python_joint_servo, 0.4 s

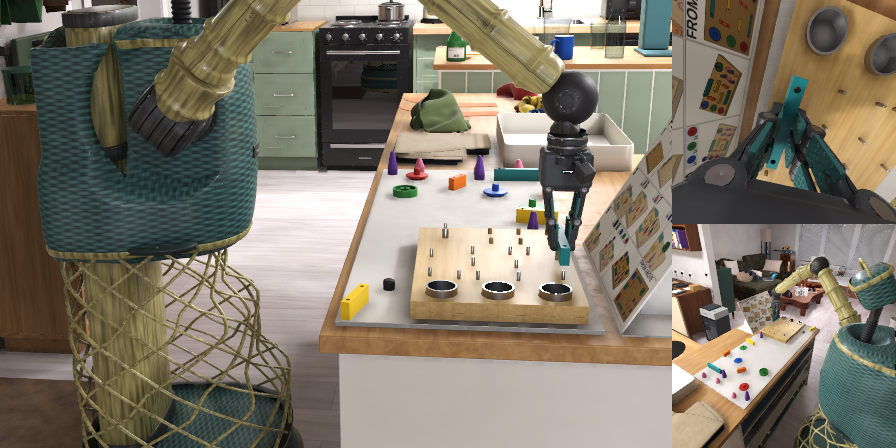R joints 139 18 -11 84 -7 -52 76, 806 -498 101, 0 0 -100, -100 3 0, 14. Torso joints 505. Base. Camera 577 -1916 562, -10 95 -30, 100 10 -2
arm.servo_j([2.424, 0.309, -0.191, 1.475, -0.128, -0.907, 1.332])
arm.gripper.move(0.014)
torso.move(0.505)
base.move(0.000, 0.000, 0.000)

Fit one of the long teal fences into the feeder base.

arm.servo_j([2.422, 0.308, -0.190, 1.476, -0.127, -0.905, 1.333])
arm.gripper.move(0.000)
